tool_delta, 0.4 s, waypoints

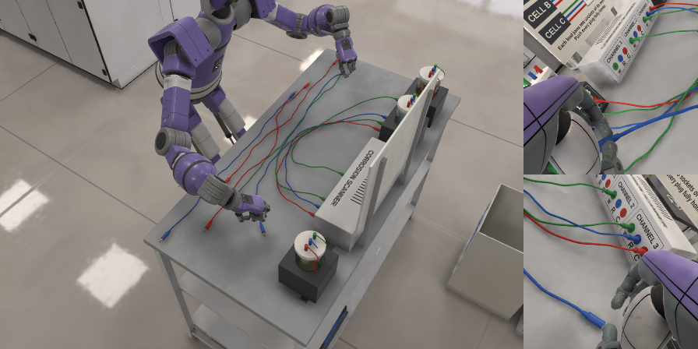R -67 1270 850, 4 100 -7, 97 -3 22, 10, tips 17 29 106, 17 65 108, 7 43 74, -10 40 66. L 276 1201 1454, 10 99 -14, -23 16 96, 0, tips 18 -37 105, 19 -57 107, 6 -45 63, -10 -43 55. Base. Camera 1331, -3 78 63, 100 3 0

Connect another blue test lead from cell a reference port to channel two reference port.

R490506515503500497501t500500500i500500500m500500501r500500500 L500500500500500500500t503481488i505519485m500500500r500500500 B500500500
